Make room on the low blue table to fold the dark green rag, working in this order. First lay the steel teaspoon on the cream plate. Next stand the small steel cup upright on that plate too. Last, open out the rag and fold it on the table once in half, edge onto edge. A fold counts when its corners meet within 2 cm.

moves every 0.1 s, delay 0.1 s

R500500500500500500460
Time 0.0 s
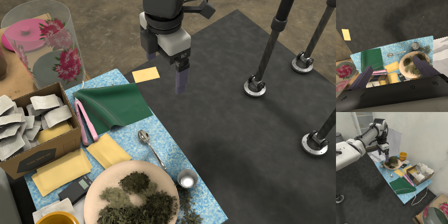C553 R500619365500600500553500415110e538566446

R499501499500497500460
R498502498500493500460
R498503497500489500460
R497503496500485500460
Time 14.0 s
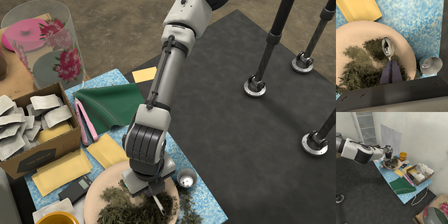C553 R491681322500600500585500553013e523586399

hold
R500493500
R500481500
R500473501
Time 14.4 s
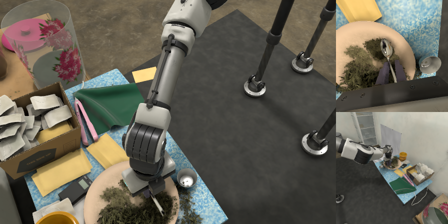C553 R491677322500600500585500553018e522585401

R500473500
R500480500
R500490500
hold
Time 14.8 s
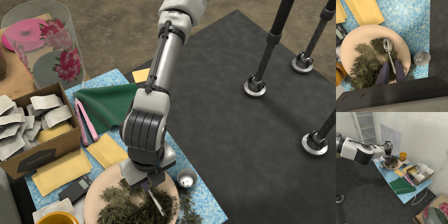C553 R491669322500600500585500553018e520583404

hold
hold
hold
R502500500500504500540
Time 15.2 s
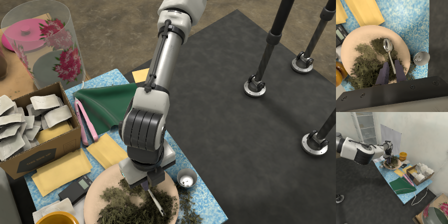C553 R491669322500600500585500553018e520583404

R505500501500509500540
R507500502500514500540
R508499503500517499540e502503506
R509499503500519500540e501503506
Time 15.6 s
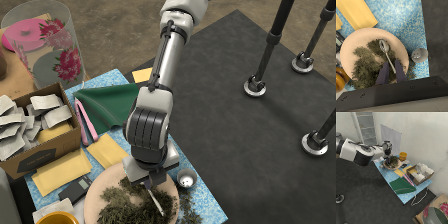C553 R494669323500600500593500536018e521584406

R509499503500519500540
R510500503500519500540
R509499502500519500540
R510499502500519500531
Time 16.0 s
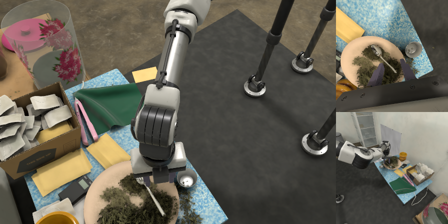C553 R498668324500600500600500509059e522587408

R509500503500519499500
R510500503500519499500
R509499503500519500500
R509499503500518500500
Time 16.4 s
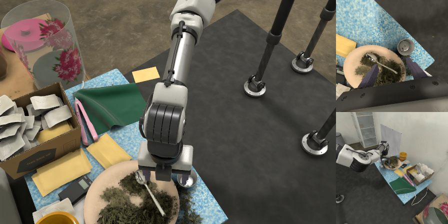C553 R502668325500600500598500481076e525591411

R509500503500518500500e505506505
R510500503500519500500
R509499503500519500500
R509499503500519500500
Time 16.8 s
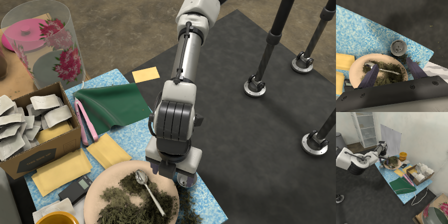C553 R505667326500600500589500455076e528594413

R510500502500519500500
R509499502500519500500
R509499503500518499500
R509499503500518499500e507507503
